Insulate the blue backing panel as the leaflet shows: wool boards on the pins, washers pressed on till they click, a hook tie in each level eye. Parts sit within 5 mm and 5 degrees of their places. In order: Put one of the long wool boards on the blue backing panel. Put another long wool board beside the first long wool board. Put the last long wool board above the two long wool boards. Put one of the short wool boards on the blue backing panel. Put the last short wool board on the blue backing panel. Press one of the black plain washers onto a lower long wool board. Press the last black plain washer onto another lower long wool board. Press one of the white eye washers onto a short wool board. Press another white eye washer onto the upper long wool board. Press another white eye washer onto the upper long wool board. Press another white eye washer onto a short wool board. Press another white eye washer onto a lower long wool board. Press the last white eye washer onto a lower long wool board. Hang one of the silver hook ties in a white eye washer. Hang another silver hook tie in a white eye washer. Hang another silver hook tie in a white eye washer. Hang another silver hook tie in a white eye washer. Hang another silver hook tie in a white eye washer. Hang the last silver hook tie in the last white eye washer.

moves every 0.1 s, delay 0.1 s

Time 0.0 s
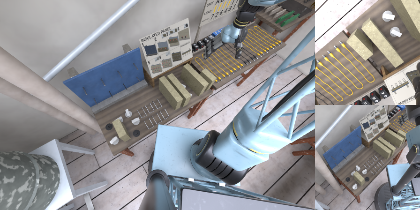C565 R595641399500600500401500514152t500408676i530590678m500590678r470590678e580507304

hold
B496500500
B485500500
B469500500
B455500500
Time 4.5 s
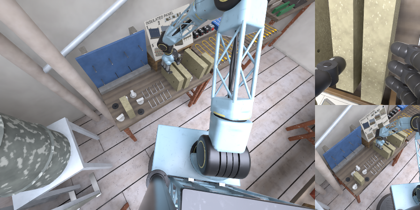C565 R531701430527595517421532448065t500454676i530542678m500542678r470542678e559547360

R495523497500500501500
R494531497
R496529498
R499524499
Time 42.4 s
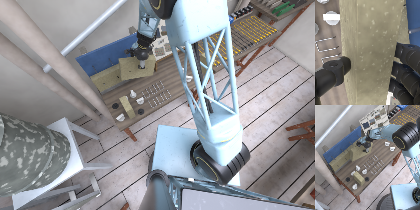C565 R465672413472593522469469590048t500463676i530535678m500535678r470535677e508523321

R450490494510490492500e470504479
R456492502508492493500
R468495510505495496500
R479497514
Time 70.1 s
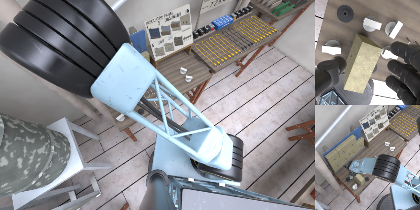C565 R435694358504598521564481574064t500455676i530542678m500542678r470543678e473532289

R511505491502517488500e473521474
R511507492502517489500
R510509491503516490500
R509511492503512491500
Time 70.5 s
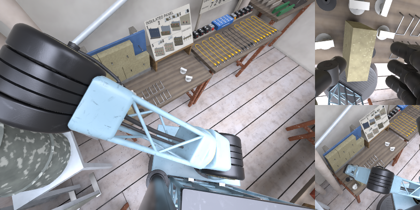C565 R440697354523595520577470557064t500455676i530542678m500542678r470543678e463540278

R507514494502508494500
R504510497501504497500
R502504500
hold
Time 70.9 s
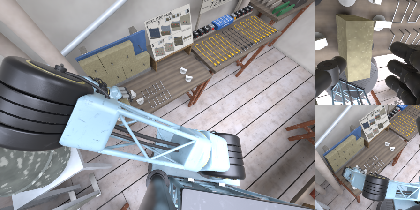C565 R442701352532593519579463548064t500455676i530542678m500542678r470543678e456547273

hold
hold
R500509499
R499519499
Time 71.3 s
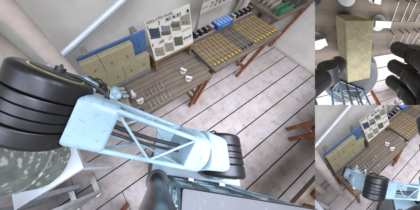C565 R442701352532593520579463548064t500455676i530542678m500542678r470543678e456547273

R498528499
R498530500
R500526500
R500519500t500502500i500498500m500498500r500499500
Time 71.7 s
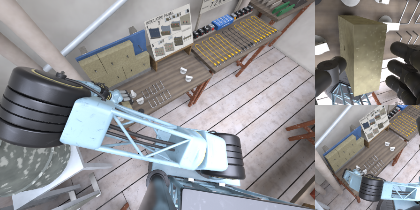C565 R442712352532593519579462548064t500455676i530542678m500542678r470543678e451554275

R500514500i500499500m500499500
R500512499t500508499i500496499m500496499r500496500
R500508500t500502500i500499500m500499500r500498500
Rt500506499i500496500m500496499r500497500
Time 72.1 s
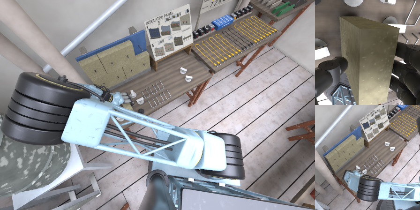C565 R442718352532593520579462548058t500459675i530540678m500540678r470541678e448559277

Rt500498500i500500501m500501500r500500501
Rt500501500i500499500m500499500r500499500
Rt500503500i500497500m500496500r500496500
R501500500t500504501i500495500r500495500
Rt500504501m500496500r500495500
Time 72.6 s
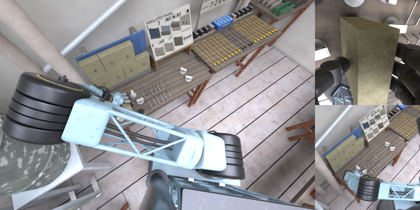C565 R442718352532593520579463548053t500461675i530538678m500538678r470538678e448560277

Rt500499500i500499500m500501500r500495500
Rt500503499i500498499m500499500r500499499
Rt500511497i500495499m500495499r500496499
Rt500519495i500491498m500491498r500492498
Rt500520495i500490498m500490498r500491498
R501499500i500489498r500490498
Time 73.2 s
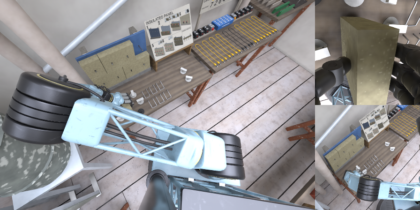C565 R442718352532593519579463548049t500464675i530535678m500536677r470536678e448560277

Rm500490498r500490498
hold
hold
hold
R501500500
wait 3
R500487500
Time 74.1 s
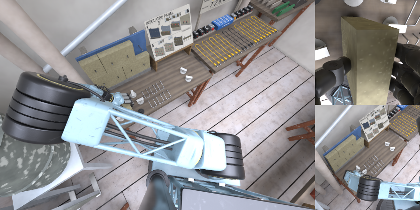C565 R442718352532593520579463548048t500464675i530535678m500535677r470535678e448560277

R501475501499499500500
R503466506499496501500
R508466512498493501500
R512468521498488501500
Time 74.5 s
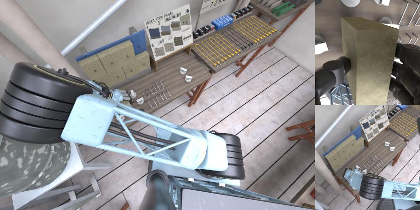C565 R443709354530593520578464551048t500464675i530535678m500535677r470535678e452553277

R516471526497483502500
R519474530497481502500
R520476533497480502500
R520479533497480502500
